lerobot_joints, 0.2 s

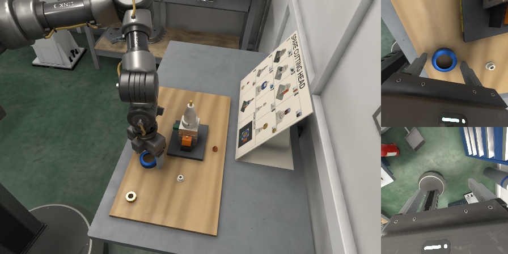R joints -33 138 46 113 -74 36 150, 453 -359 307, 0 0 -100, 0 -100 0, 110. L joints 102 39 -122 111 -64 0 54, 482 290 33, 0 0 -100, 96 -28 0, 81. Torso joints 768. Camera 741 -115 719, -20 63 -75, 94 35 5
{"right_j1.pos": -32.5, "right_j2.pos": 138.0, "right_j3.pos": 45.7, "right_j4.pos": 113.0, "right_j5.pos": -74.3, "right_j6.pos": 35.9, "right_j7.pos": 149.8, "right_grip.pos": 100, "left_j1.pos": 101.8, "left_j2.pos": 38.5, "left_j3.pos": -121.9, "left_j4.pos": 110.8, "left_j5.pos": -63.8, "left_j6.pos": 0.2, "left_j7.pos": 53.8, "left_grip.pos": 74, "t1.pos": 767.8}

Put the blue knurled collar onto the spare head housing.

{"right_j1.pos": -32.5, "right_j2.pos": 138.0, "right_j3.pos": 45.7, "right_j4.pos": 113.0, "right_j5.pos": -74.3, "right_j6.pos": 35.9, "right_j7.pos": 149.8, "right_grip.pos": 100, "left_j1.pos": 101.8, "left_j2.pos": 38.5, "left_j3.pos": -121.9, "left_j4.pos": 110.7, "left_j5.pos": -63.8, "left_j6.pos": 0.3, "left_j7.pos": 53.7, "left_grip.pos": 49, "t1.pos": 767.8}
